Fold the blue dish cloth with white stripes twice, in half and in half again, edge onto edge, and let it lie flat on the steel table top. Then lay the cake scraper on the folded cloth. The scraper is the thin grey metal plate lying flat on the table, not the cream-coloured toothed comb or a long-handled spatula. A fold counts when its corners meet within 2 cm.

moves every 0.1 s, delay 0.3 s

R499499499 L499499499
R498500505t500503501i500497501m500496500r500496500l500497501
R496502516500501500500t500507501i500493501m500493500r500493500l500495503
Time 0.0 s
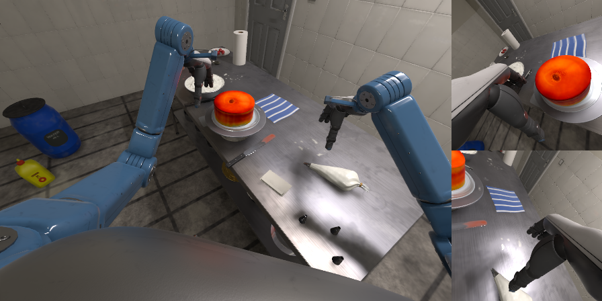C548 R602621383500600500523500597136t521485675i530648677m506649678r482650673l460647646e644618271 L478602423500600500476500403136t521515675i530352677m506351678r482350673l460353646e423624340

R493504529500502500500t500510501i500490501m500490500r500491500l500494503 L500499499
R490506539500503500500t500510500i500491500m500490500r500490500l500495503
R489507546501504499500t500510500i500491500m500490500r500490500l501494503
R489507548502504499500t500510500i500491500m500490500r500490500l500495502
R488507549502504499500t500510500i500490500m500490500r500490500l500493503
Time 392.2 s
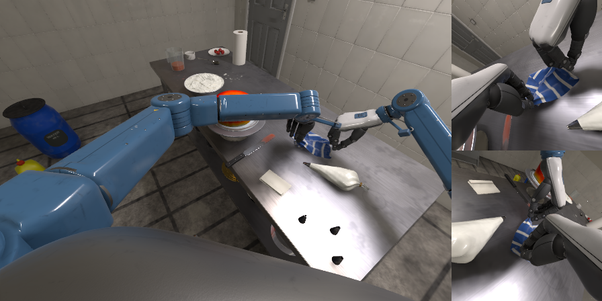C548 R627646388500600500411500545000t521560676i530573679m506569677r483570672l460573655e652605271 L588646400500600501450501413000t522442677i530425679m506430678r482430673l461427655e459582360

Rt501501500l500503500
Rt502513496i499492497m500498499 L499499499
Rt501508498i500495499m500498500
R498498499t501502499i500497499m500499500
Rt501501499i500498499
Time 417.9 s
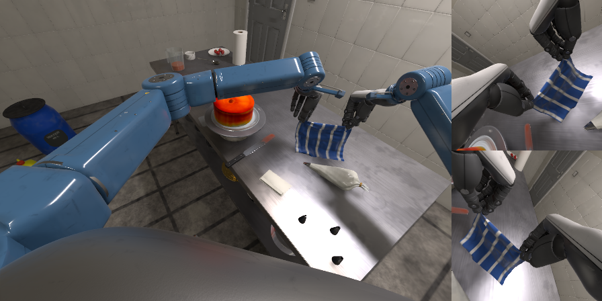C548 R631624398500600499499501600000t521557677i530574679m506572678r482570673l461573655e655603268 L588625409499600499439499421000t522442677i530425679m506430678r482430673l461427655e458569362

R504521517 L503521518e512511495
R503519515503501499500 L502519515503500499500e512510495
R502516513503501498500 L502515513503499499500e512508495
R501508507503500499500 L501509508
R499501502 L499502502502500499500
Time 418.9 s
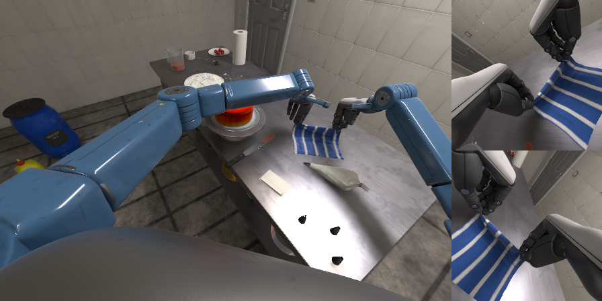C548 R635641414500600503499497600000t521557677i530574679m506572678r482570673l461573655e648608275 L592642424501600503439503421000t522442677i530425679m506430678r482430673l461427655e466577359

R500499500
hold
hold
hold
hold
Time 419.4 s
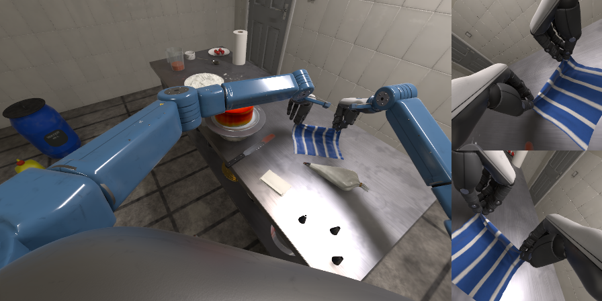C548 R635641414501600503499497600000t521557677i530574679m506572678r482570673l461573655e648608275 L592642424501600503439503421000t522442677i530425679m506430678r482430673l461427655e466577359

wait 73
R499498492499499500500 L497496490499499500500
R499498484498498500500 L496494481498498501500
R498500479498497500500 L496494474498497501500
R497502477498497500500 L496496473498497501500
R497506477498497500500 L495502473498497501500e498502500
R496507479499497500500 L494507474499497501500
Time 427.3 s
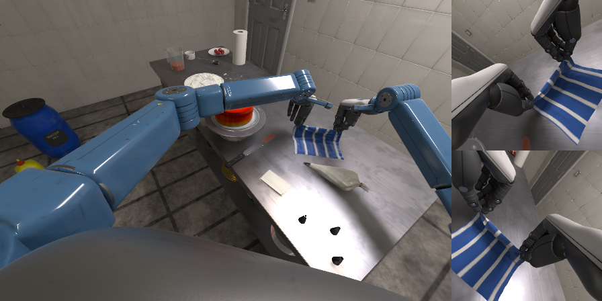C548 R635641410500600502497498600000t521557677i530574679m506572678r482570673l461573655e649608273 L591640419501600502441502420000t522442677i530425679m506430678r482430673l461427655e464577359

R496509481 L494510476
R496509482500498500500 L494512478499498501500
R497510484499498500500 L496512481
R498508487 L497511484499499500500
R498505492 L497507491
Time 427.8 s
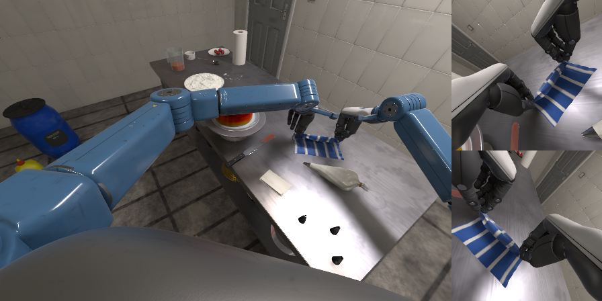C548 R634645399501600501493500600000t521557677i530574679m506572678r482570673l461573655e653610264 L589643406500600501445501417000t522442677i530425679m506430678r482430673l461427655e460579360

R498501497500499500500
R499499499
hold
hold
hold
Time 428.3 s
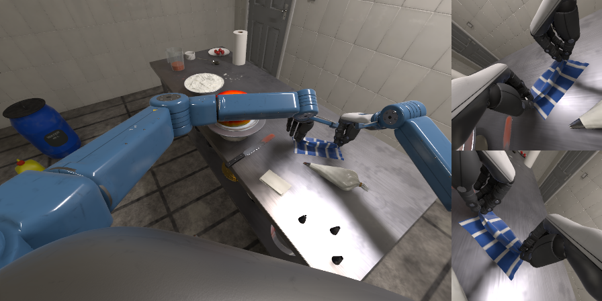C548 R633648395501600500491500600000t521557677i530574679m506572678r482570673l461573655e654612259 L588648401500600500446500416000t522442677i530425679m506430678r482430673l461427655e458582360

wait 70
R498502493498501500500 L498504493498501501500
R497507487496501501500 L497509487496501501500
R497510486496501501500 L497512486496501501500
R498511488496501501500 L497512489496501500500e503506498
R498511492496501501500 L498514493496501500500e504505498
R498511496496500501500 L498513497497501500500
